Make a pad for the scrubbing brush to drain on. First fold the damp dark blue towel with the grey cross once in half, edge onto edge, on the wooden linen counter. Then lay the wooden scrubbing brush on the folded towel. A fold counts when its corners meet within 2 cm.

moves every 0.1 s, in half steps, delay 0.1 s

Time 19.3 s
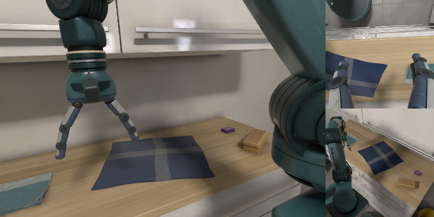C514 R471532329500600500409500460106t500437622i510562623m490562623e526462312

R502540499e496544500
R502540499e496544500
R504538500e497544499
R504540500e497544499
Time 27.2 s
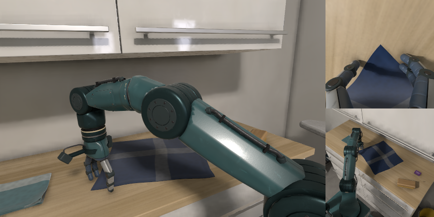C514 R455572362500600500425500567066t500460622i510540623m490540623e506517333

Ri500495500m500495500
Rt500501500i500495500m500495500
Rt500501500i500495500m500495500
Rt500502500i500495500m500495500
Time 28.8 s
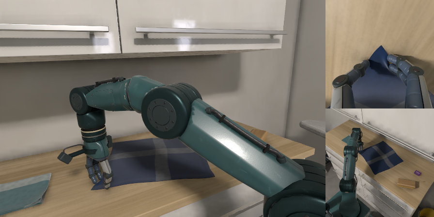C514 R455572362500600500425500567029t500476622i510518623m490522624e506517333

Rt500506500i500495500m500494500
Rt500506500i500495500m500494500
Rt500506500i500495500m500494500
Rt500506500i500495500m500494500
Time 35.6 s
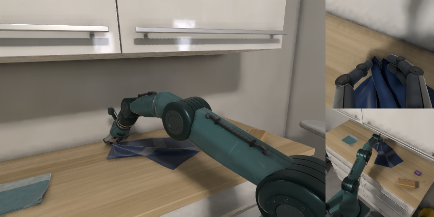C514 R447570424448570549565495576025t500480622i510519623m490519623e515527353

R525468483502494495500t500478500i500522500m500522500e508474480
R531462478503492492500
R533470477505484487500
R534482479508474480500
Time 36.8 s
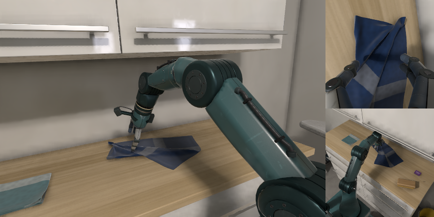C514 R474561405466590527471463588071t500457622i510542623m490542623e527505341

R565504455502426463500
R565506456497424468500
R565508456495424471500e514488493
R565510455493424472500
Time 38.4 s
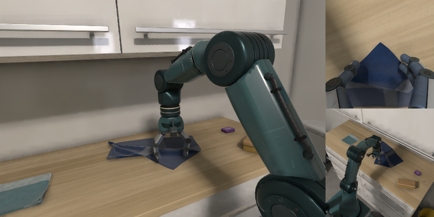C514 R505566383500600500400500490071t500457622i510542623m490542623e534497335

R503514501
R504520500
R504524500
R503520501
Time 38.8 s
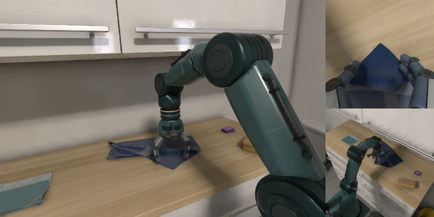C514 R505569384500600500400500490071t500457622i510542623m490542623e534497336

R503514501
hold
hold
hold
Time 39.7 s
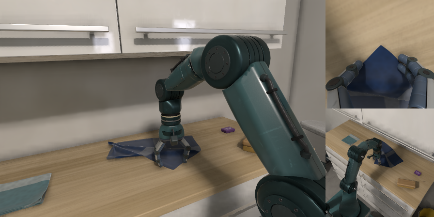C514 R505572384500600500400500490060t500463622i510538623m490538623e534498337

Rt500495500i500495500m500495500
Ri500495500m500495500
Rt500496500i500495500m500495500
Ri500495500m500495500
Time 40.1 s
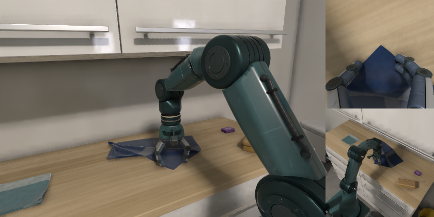C514 R505572384500600500400500490059t500459622i510532623m490533623e534498337

Ri500495500m500495500
Ri500495500m500495500
Ri500495500m500495500
Ri500495500m500495500
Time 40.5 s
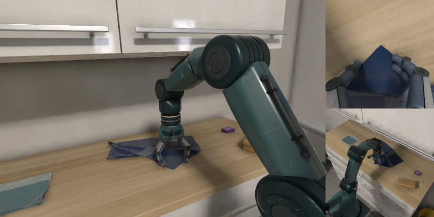C514 R505572384500600500400500490054t500459622i510527623m490528623e534498337

Ri500495500m500495500
Ri500495500m500495500
Ri500495500m500495500
Ri500495500m500495500
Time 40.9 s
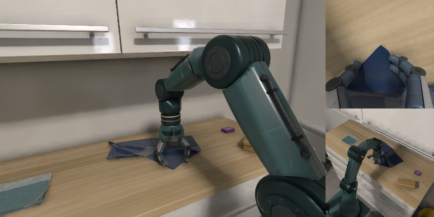C514 R505572384500600500400500490049t500459622i510521623m490523623e534498337

Ri500495500m500495500
Ri500495500m500495500
Ri500494500m500495500
Ri500494500m500494500
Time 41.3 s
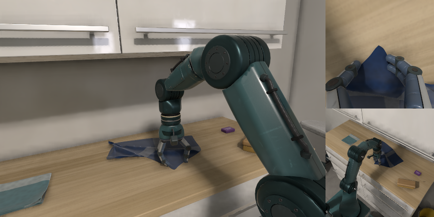C514 R505572384500600500400500490044t500459622i510516623m490519623e534498337

Ri500494500m500494500
Ri500494500m500494500
Ri500494500m500494500
Ri500494499m500494499
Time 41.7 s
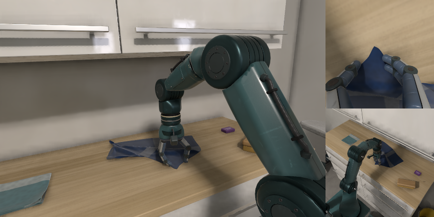C514 R505572384500600500400500490039t500459622i510510624m490513624e534498337

Ri500494499m500493499
Ri500494499m500494499
Ri500495500m500495500
Ri500495500m500495500
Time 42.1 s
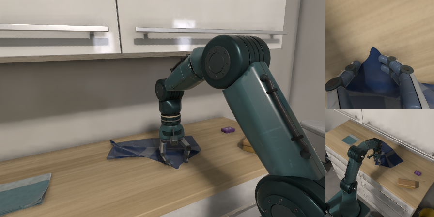C514 R505572384500600500400500490032t500459622i510503623m490507623e534498337

Rm500495500
Ri500497500m500495500
Rt500503500i500499500m500499500
Rt500507500i500497498m500497498
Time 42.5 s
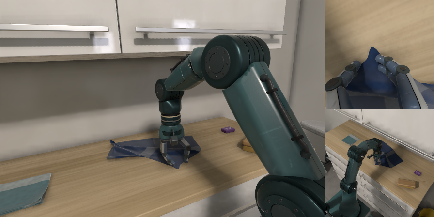C514 R505572384500600500400500490028t500459622i510500623m490502623e534498337

Rt500504500i500499500m500497500
Rt500505500
Rt500505500
hold
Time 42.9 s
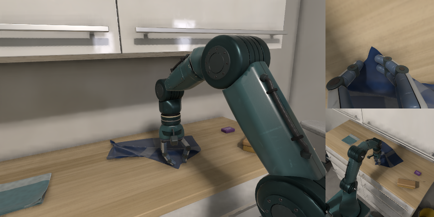C514 R505572384500600500400500490020t500464622i510498623m490499623e534498337

Rt500505500
Rt500505500
Rt500505500
Rt500505500
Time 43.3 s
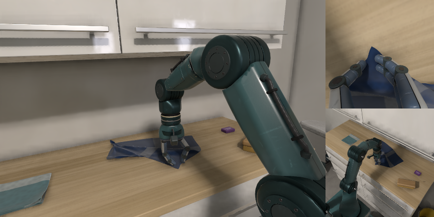C514 R505572384500600500400500490014t500470622i510498623m490499623e534498337

Rt500505500
Rt500505500
Rt500505500
Rt500505500
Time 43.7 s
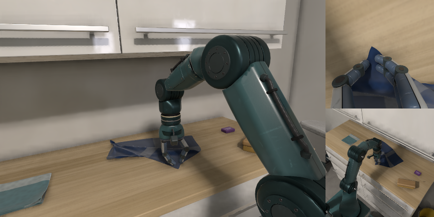C514 R505572384500600500400500490009t500476622i510498623m490499623e534498337

Rt500505500
Rt500505500
Rt500505500
Rt500505500
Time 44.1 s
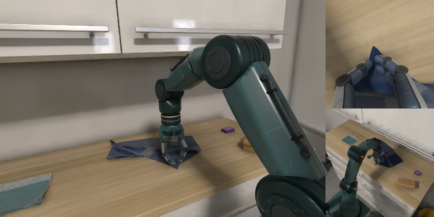C514 R505572384500600500400500490003t500481622i510498623m490499623e534498337

Rt500506500
Rt500506500
Rt500506500
Rt500506500
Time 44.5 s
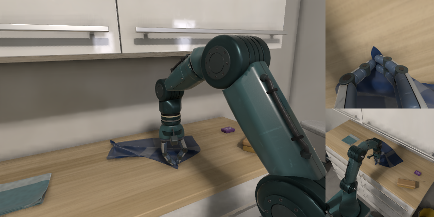C514 R505572384500600500400500490000t500487623i510498623m490499623e534498337

Rt500506500
Rt500506500
Rt500507499
Rt500508499
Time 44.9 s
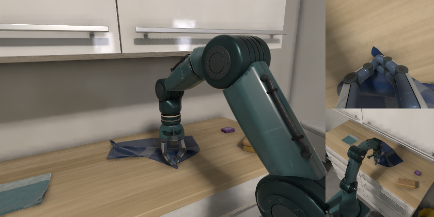C514 R505572384500600500400500490000t500491624i510499624m490499624e534498337

R503498501501506502500t500508498
R504496503502514504500t500506497i500496498m500496498
R506488508504526504500t500511495i500492496m500492496
R512480514506538504500t500515492i500488494m500488494
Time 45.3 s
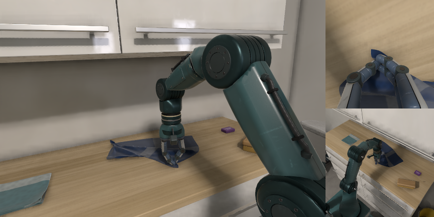C514 R505571384499600501400499498000t500495623i510500624m490501624e534497336

R514474520508554507500t500515491i500488493m500488493
R516472523509568509500t500514492i500489494
R517470530512576510500m500489494
R518470531512574510500
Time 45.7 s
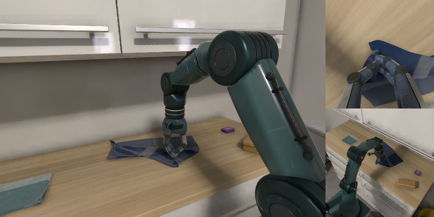C514 R508566389496600508409493540000t500497622i510498623m490499623e537496335

R512482521505548506500
Rt500499500i500504500m500504500
hold
hold
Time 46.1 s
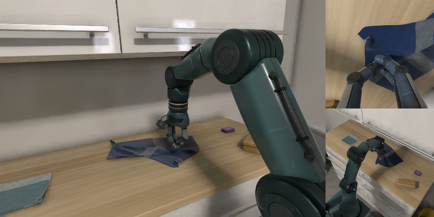C514 R510563393495599513424488564000t500496622i510501623m490501623e537496335

Rt500502499i500500499m500500499
R504498498t500503499m500499499
Ri500498499m500498499
Rt500503499
hold
Rt500502499
hold
hold
hold
hold
hold
Ri500499499
hold
hold
Ri500499500
hold
hold
hold
Rt500501499
hold
hold
Rt500502499i500498499
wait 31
R501498497500496500500i500499500
R502500495500488500500t500496501i500505501m500505501
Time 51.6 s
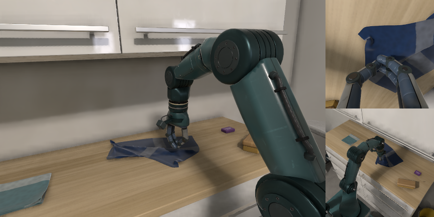C514 R510563393495599513423488563000t500497622i510502623m490502623e537496335

R500502491499476498500t500480502i500518502m500518502
R498502487498466496500t500469501i500529501m500529501
R498504483496454496500m500524500e494504496
R496504479495442494500t500482499i500521499m500520499
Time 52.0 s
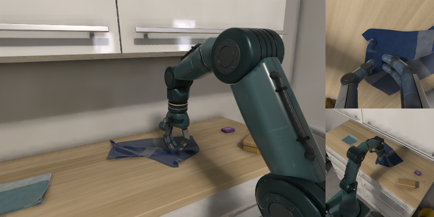C514 R509564391495599511412490546031t500475624i510521625m490521625e537496334

R495506476495432494500
R496508475494428492500t500496499i500506499
R496508475494430492500
R496506478495436494500
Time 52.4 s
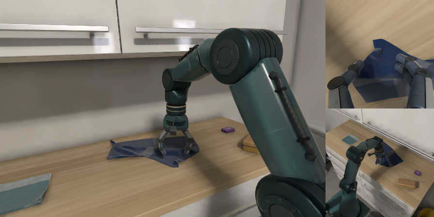C514 R508565386497600504400497498058t500463622i510536624m490535624e536496334

R497504481496448496500
R497502486496460496500
R499502489498472496500
R501500493499484498500
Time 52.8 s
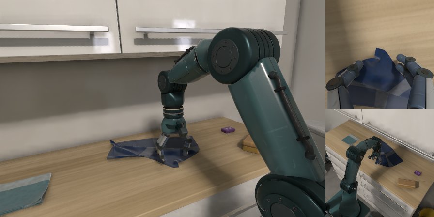C514 R506567382500600500407500463058t500463622i510536623m490535623e536496334

R501498497500492500500
R502498499
hold
hold
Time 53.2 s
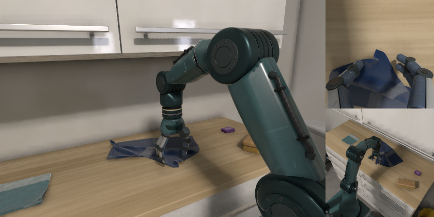C514 R506567382500600500409500458058t500463622i510536623m490535623e536495334

R502506499
R503514501
R503518501
R503520501
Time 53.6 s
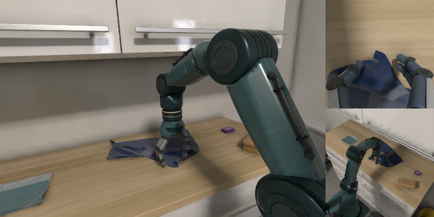C514 R506569382500600500409500458058t500463622i510536623m490535623e535496335

R502518499
R502512499
R502506499
hold
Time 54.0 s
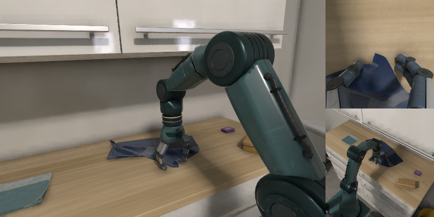C514 R506572382500600500409500458058t500463622i510536623m490535623e535497336

hold
Rt500505500i500495500m500495500
hold
Rt500505500
Rt500505500i500495500m500495500
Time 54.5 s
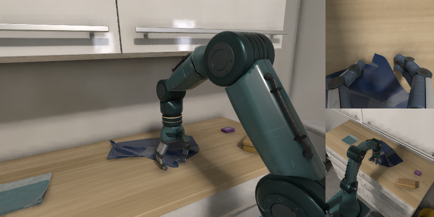C514 R506572382500600500409500458051t500467622i510532623m490533623e535497336

Rt500505500i500495500m500495500
Rt500505500i500495500m500495500
Rt500505500i500495500m500495500
Rt500505500i500495500m500495500
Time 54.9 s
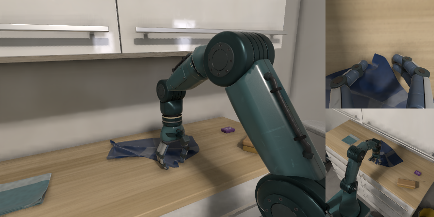C514 R506572382500600500409500458042t500473622i510529623m490529623e535497336

Rt500505500i500495500m500495500
Rt500505500i500495500m500495500
Rt500505500i500495500m500495500
Rt500505500i500495500m500494500
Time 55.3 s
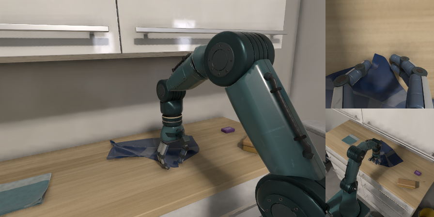C514 R506572382500600500409500458032t500478622i510524623m490526623e535497336

Rt500505500i500495500
Rt500505500i500495500m500494500
Rt500505500i500495500m500494500
Rt500505500i500495500m500494500
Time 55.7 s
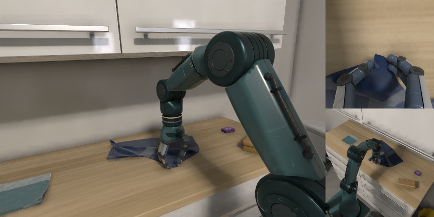C514 R506572382500600500409500458021t500484622i510519623m490521623e535497336

Rt500505500i500495500m500494500
Rt500505500i500495500m500494500
Rt500505500i500494500m500494500
Rt500505500i500494500m500494500
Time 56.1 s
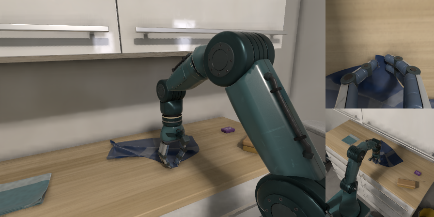C514 R506572382500600500409500458011t500490622i510513623m490516624e535497336

Rt500505500i500494500m500494500
Rt500505500i500494500m500494500
Rt500505500i500494500m500494500
Rt500505500i500494500m500494500
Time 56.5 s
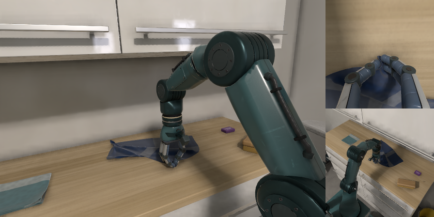C514 R506572382500600500409500458000t500495622i510507624m490511624e535497336

Rt500505500i500494500m500493500
Ri500493499m500493499
Rt500502499i500492499m500492499
Rm500491498
Rt500506497i500494497m500495497
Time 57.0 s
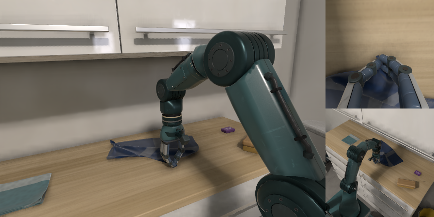C514 R506572382500600500409500458000t500494624i510504625m490506625e535497336

Rt500512495i500491496m500491496
Rt500517492i500488494m500488494
Rt500518490i500486493m500486493
hold
Rt500517491
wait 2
R505500502501506502500
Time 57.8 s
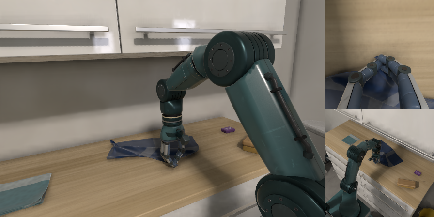C514 R506572382500600500409500458000t500497623i510503624m490507624e535497336

R506496504501516502500
R507486510503530505500
R510478515506542508500
R512470521508558512500
